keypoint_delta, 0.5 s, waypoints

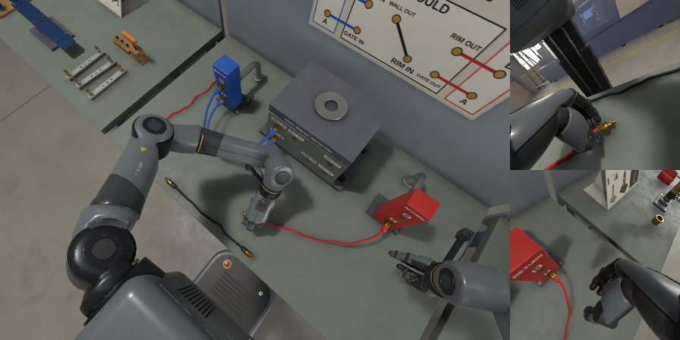R 370 675 5, -38 84 39, 71 54 -46, 31, tips 17 23 123, 26 71 125, 6 71 125, -13 40 66. L -13 844 146, -14 99 -3, 37 8 93, 15, tips 17 -33 122, 25 -65 124, 6 -64 124, -13 -40 66. Base. Camera 871, 0 94 34, 100 0 0

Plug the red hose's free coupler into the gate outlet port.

R500500500497498502503502498t500500500i501500500m500501501r500500500 L498512500503501506498500493t499505501i500499501m500498500r500500501 B500500500
